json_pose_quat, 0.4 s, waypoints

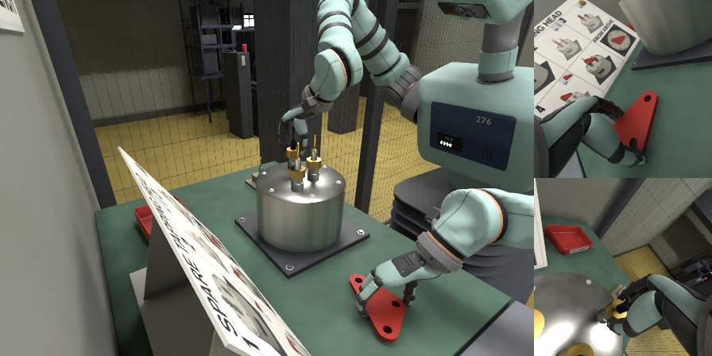R 517 -150 188, 0 1 -100, 26 -96 -1, 27, tips 13 20 104, 17 61 105, 4 58 106. L 526 161 16, -1 -3 -100, -94 34 0, 64, tips 14 -3 105, 18 -79 105, 3 -79 105. Base. Camera 848 387 429, -39 -81 -44, -89 45 -3
{"right": {"position": [0.517, -0.150, 0.188], "rotation": [0.005, -0.991, -0.133, 0.001], "gripper": 0.027, "thumb": [0.013, 0.020, 0.104], "index": [0.017, 0.061, 0.105], "middle": [0.004, 0.058, 0.106]}, "left": {"position": [0.526, 0.161, 0.016], "rotation": [0.012, 0.573, -0.820, 0.010], "gripper": 0.064, "thumb": [0.014, -0.003, 0.105], "index": [0.018, -0.079, 0.105], "middle": [0.003, -0.079, 0.105]}, "base": [0.000, 0.000, 0.000]}

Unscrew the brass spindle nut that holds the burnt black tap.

{"right": {"position": [0.518, -0.149, 0.188], "rotation": [0.001, -0.935, -0.355, 0.001], "gripper": 0.010, "thumb": [0.014, 0.026, 0.103], "index": [0.018, 0.055, 0.105], "middle": [0.003, 0.056, 0.105]}, "left": {"position": [0.527, 0.161, 0.017], "gripper": 0.048, "thumb": [0.015, -0.037, 0.100], "index": [0.018, -0.056, 0.105], "middle": [0.003, -0.068, 0.105]}}
